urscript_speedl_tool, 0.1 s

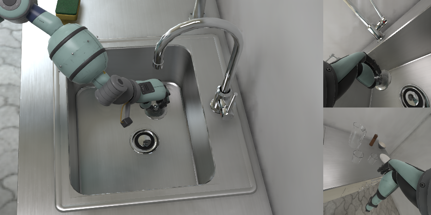R -328 885 233, 0 100 0, 79 0 -61, 96, tips 15 -12 123, 21 106 124, 4 106 125, -13 107 122. L 70 1156 756, 11 97 22, -89 20 -41, 12, tips 14 -34 124, 24 -61 125, 6 -60 125, -10 -43 56. Camera 2036, 6 84 54, 100 -8 0

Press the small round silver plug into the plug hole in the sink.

speedl(in_tool([0.000, 0.000, 0.000, 0.00, 0.00, 0.00]), a=5) # right
rq_move(0) # right
set_thumb([0.000, 0.000, 0.000]) # right
set_index([0.000, 0.000, 0.000]) # right
set_middle([0.000, 0.000, 0.000]) # right
set_ring([0.000, 0.000, 0.000]) # right
speedl(in_tool([0.077, 0.118, 0.099, -0.07, -0.05, -0.09]), a=5) # left
rq_move(255) # left
set_thumb([0.000, 0.000, 0.000]) # left
set_index([0.000, 0.000, 0.000]) # left
set_middle([0.000, 0.000, 0.000]) # left
set_ring([0.000, 0.000, 0.000]) # left
